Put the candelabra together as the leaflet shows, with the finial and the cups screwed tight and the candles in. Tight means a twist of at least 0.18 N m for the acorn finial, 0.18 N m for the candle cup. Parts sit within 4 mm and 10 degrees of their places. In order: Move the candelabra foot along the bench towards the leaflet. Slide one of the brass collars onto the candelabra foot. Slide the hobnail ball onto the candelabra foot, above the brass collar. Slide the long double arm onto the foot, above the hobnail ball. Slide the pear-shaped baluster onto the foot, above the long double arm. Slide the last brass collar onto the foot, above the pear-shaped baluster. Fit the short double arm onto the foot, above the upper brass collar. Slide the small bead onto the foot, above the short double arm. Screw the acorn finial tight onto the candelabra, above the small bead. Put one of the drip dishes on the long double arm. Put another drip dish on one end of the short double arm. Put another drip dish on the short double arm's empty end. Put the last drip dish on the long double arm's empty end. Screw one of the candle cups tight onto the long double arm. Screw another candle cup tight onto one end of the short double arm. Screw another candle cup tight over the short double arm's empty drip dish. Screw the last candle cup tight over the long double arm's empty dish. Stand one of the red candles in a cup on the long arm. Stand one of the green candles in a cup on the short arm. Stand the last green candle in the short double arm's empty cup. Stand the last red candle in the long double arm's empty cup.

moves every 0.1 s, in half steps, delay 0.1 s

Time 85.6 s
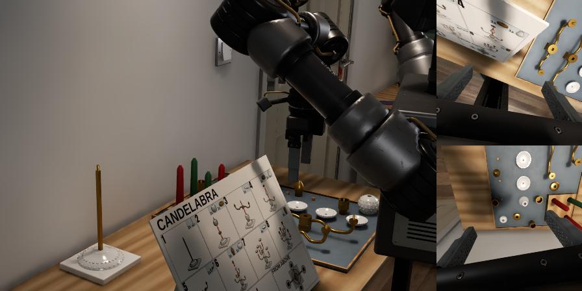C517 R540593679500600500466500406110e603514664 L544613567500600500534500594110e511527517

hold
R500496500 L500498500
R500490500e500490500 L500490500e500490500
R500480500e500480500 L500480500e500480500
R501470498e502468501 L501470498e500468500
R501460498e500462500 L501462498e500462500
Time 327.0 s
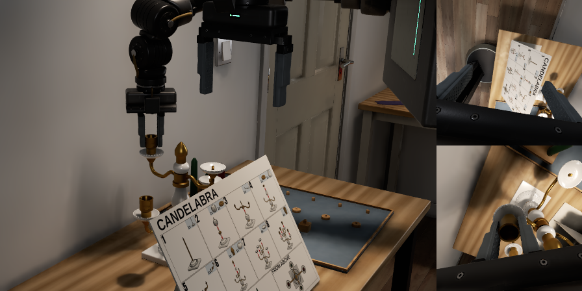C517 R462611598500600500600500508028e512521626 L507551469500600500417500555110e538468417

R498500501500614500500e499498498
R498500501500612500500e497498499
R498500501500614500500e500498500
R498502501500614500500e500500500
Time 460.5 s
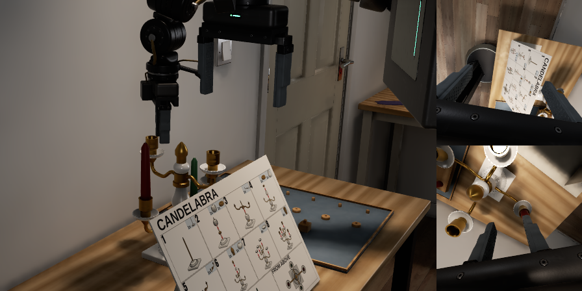C517 R471598574499600500524500403042e511506616 L507551469500600500417500555110e538468418

R505522648502500499500
R509528648
R517536642
R522542642e541516591
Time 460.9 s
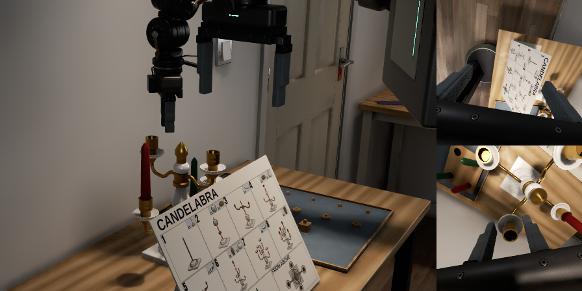C517 R472602603500600500524500403042e516507636 L507551469500600500417500555110e538467417

R527548638e545520586
R532550635e550540589
R538558626e551546584
R540566618
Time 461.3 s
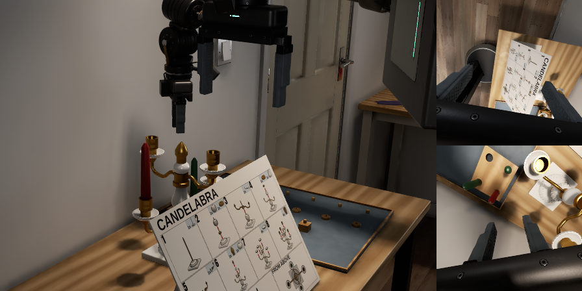C517 R477611630500600500524500403042e525512654 L507551469500600500417500555110e538468417

R539578599
R534578576
R524570547e523556523
R510552522
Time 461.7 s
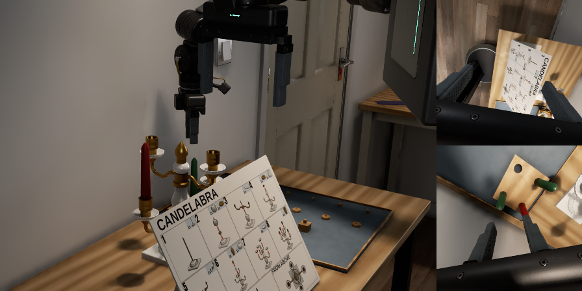C517 R484626651500600500524500403042e533521665 L507551469500600500417501555110e538467417

R502528506
hold
hold
R502498499
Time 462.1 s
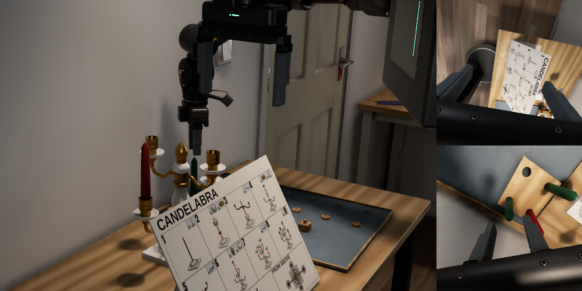C517 R486633654500600500524500403042e534528666 L507551469500600500417500555110e538467418

hold
R501514502
R501540502
R503560501
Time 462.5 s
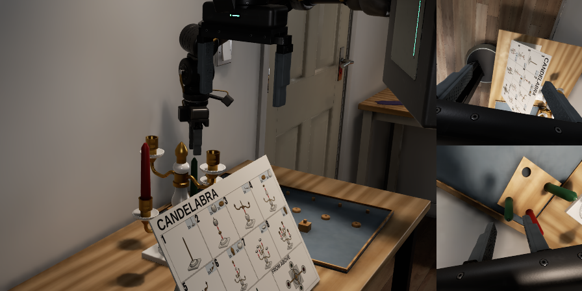C517 R486633654500600500524500403042e534528666 L507551469500600500417500555110e538467418

R500568500
R498560501
R498548501
R500526500
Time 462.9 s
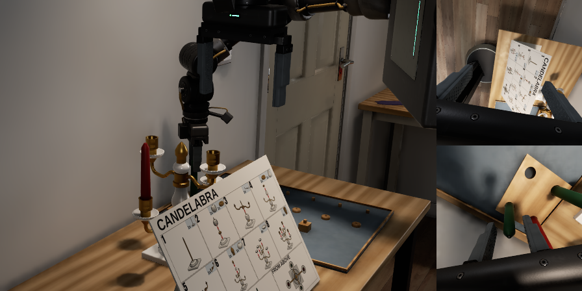C517 R486646654501600500524500403042e532537663 L507551469500600500417500555110e538467418

R500512500
hold
hold
hold
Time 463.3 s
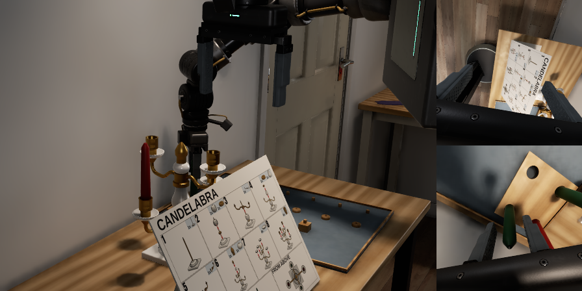C517 R486650654500600500524500403042e532540661 L507551469500600500417500555110e538467418

R500500500500500500466
hold
hold
hold
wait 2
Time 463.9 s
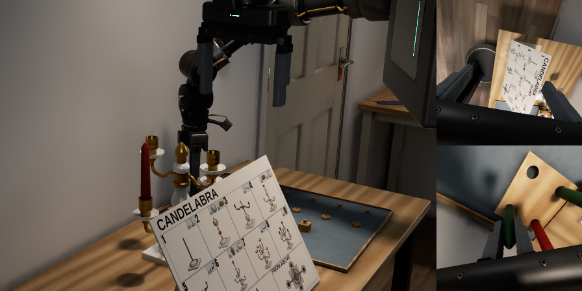C517 R486650654500600500524500403017e532540661 L507551469500600500417500555110e538467418

R500488500
R500466500
R500446500e507458517
R503438501e508452519
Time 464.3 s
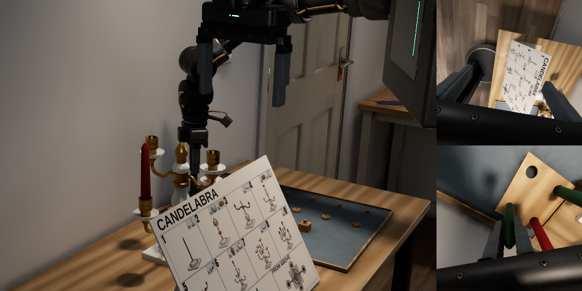C517 R485646654500600500524500403017e532538663 L507551469500600500417501555110e538467418

R503448501
hold
hold
hold
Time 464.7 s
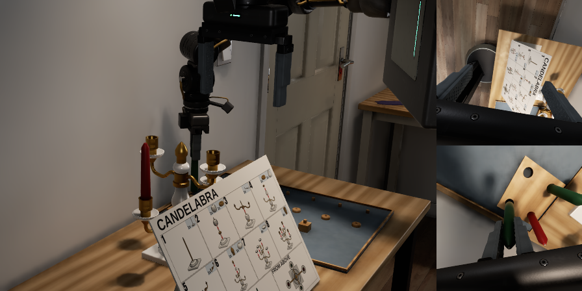C517 R486637654500600500524500403017e534531665 L507551469500600500417500555110e538467418

hold
R500498500
hold
hold
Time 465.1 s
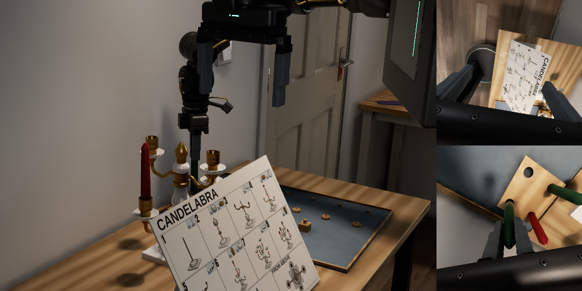C517 R486638654500600500524500403017e534531665 L507551469500600500417501555110e538467418

R500498500
hold
hold
hold
hold
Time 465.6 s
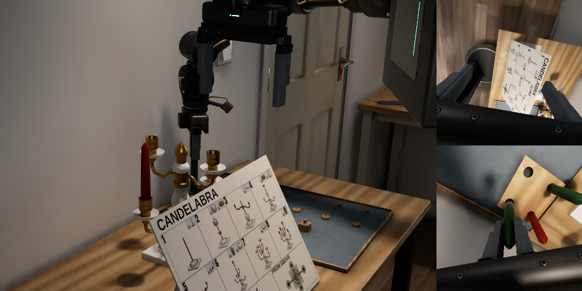C517 R486637654500600500524500403017e534531665 L507551469500600500417501555110e538467418

R502474496
R503446491
R506412477
R510390460e512430514 Le500498500
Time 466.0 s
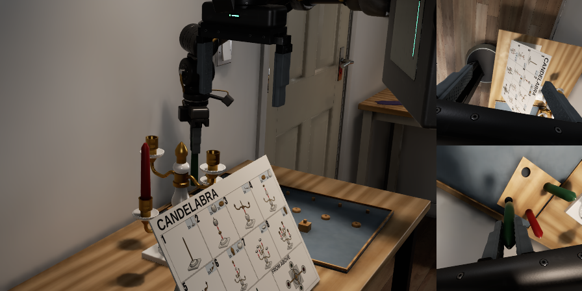C517 R486631653500600500524500403017e535528667 L507551469500600500417501555110e538467418

R507374442e505422504
R501372430e496424491
R493374421e487426477
R483378413e478416459
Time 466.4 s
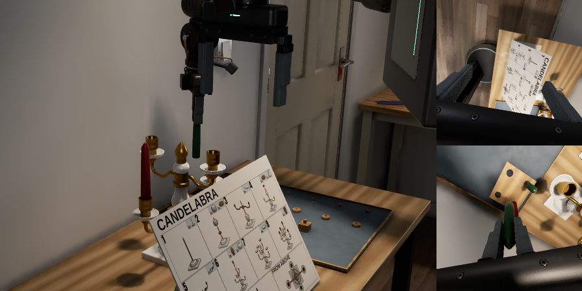C517 R487606642499600500524500403017e536513668 L507551469500600499417501555110e538467418

R472384403e465412437
R462396396e456424419
R450412392e452430402
R437430391e451442391
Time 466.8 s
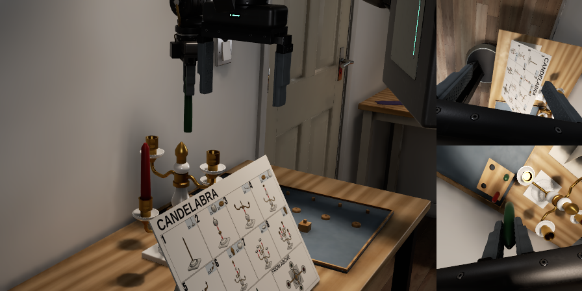C517 R481584622500600500524500403017e530497657 L507551469500600499417501555110e538467418

R429454396
R428478406
R440498432
R458508458
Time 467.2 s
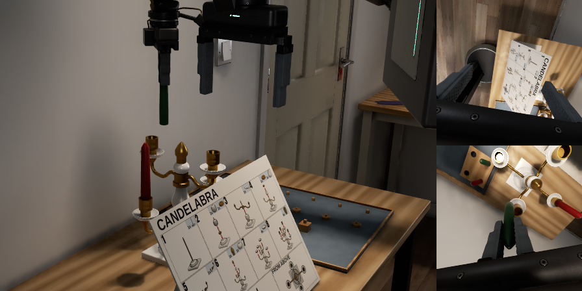C517 R467576602501600500524500403016e520490634 L507551469500600500417500555110e538467418

R479508483
hold
hold
hold
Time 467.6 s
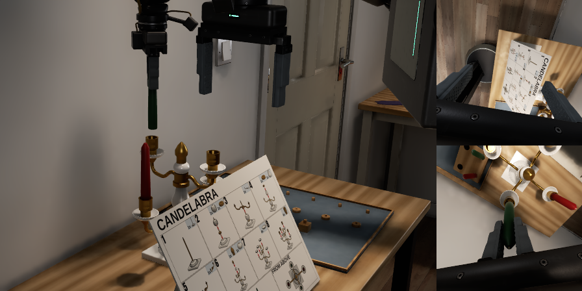C517 R463577599500600500524500403016e516492626 L507551469500600500417500555110e538467418

hold
hold
hold
R498502501
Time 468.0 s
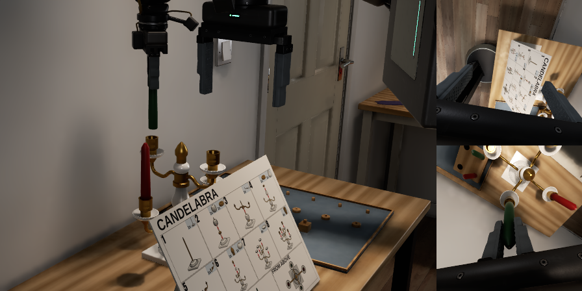C517 R463577598500600500524500403016e516492626 L507551469500600500417500555110e538467418

hold
hold
hold
hold
R500514500
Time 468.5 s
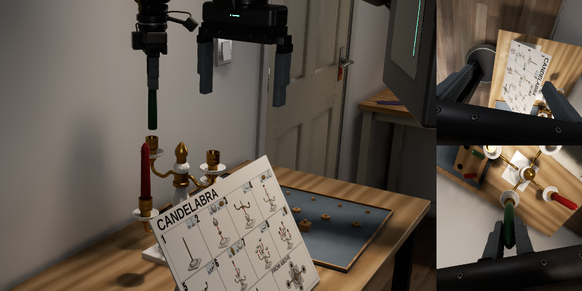C517 R463577599500600500524500403016e516493626 L507551469500600500417500555110e538467418

R499528498
R499534498
R497526499
R498516501
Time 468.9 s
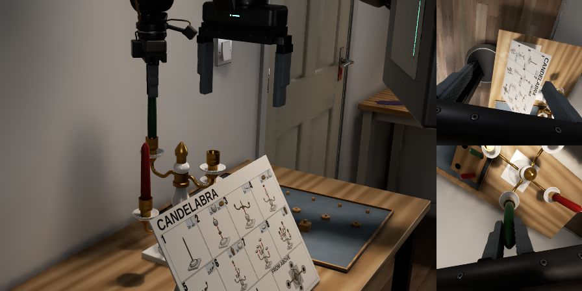C517 R463582598500600500524500403016e515495626 L507551469500600500417500555110e538467418

R500506500
hold
hold
hold
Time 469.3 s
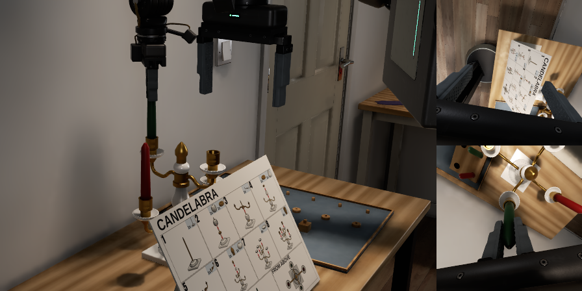C517 R462584598500600500524500403016e515497626 L507551469500600500417500555110e538467418

hold
R501498502
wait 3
R500516500
R500530500
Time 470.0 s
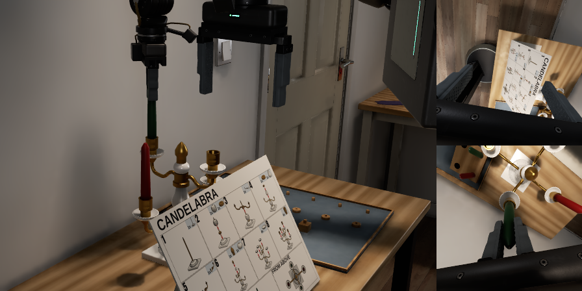C517 R463584599500600500524500403016e515497626 L507551469500600500417500555110e538467418

R500526500
R500510500498500501525
hold
R502500499500500500500
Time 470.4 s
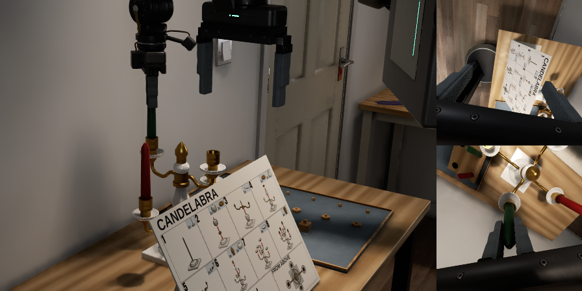C517 R462588599500600500524500403016e514499627 L507551469500600500417501555110e538467418

hold
hold
hold
R501498502
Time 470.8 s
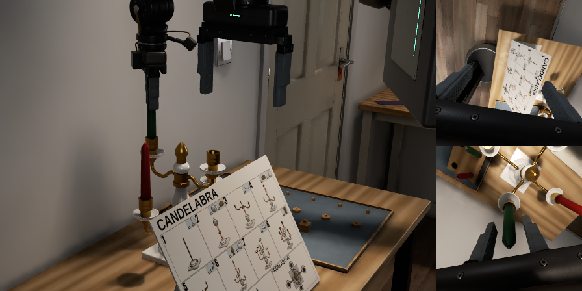C517 R463588598500600500524500403041e514500627 L507551469500600500417500555110e538467418

R512484504
R523470506e515470523
R531472511500498500500
R533486517500494500500
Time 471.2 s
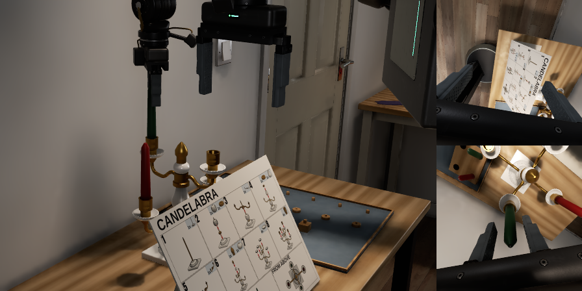C517 R465585599500600500524500403041e516497629 L507551469500600500417501555110e538467418

R542514530500486500500
R549538545500478500500
R559566560500466500500
R564584571499456498500
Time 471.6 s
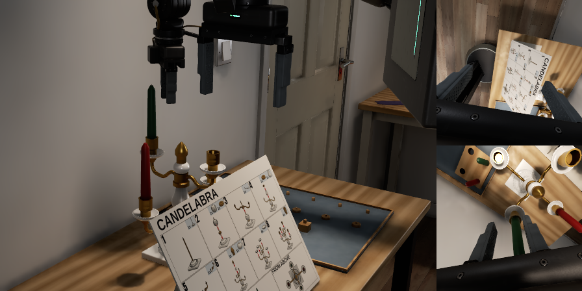C517 R473587604500600500533500405041e519496638 L507551469500600500417500555110e538467418

R567596576499448498500e530544574
R565600572500444500500e531552568
R561604563500446500500e530568564
R554606553500450500500e530580559
